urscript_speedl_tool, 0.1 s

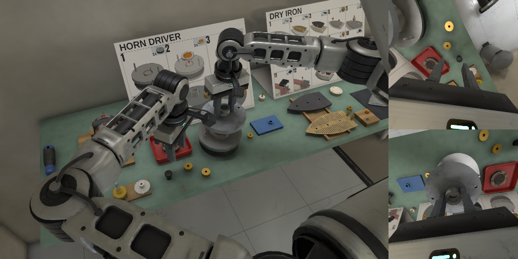R 83 550 580, 0 100 0, -90 0 -43, 34. L -50 566 445, 0 100 0, -45 0 -90, 43. Base. Camera 677, 0 74 67, 100 1 0

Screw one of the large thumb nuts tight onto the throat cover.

speedl(in_tool([0.047, 0.049, 0.005, 0.00, 0.00, 0.00]), a=5) # right
rq_move(199) # right
speedl(in_tool([0.000, 0.000, 0.000, 0.00, 0.00, 0.00]), a=5) # left
rq_move(156) # left
set_base([0.000, 0.000, 0.00])
